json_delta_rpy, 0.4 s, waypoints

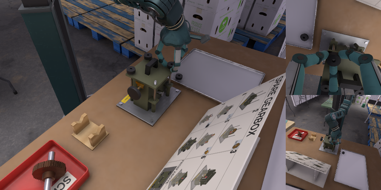R 332 -359 161, 0 0 -100, -90 -44 0, 25, tips 0 -20 151, 19 11 151, -18 10 151. Base. Camera 120 -893 571, 14 69 -70, 98 -19 1

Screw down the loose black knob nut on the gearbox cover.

{"arm": {"position": {"x": -0.2, "y": 0.9, "z": 0.9}, "rotation": {"roll": -0.3, "pitch": 0.2, "yaw": -27.9}, "grip": 0.07, "thumb": {"thumb_x": 0.0, "thumb_y": 15.1, "thumb_z": -7.1}, "index": {"index_x": -22.5, "index_y": -13.2, "index_z": -13.7}, "middle": {"middle_x": 20.5, "middle_y": -12.0, "middle_z": -12.5}}}
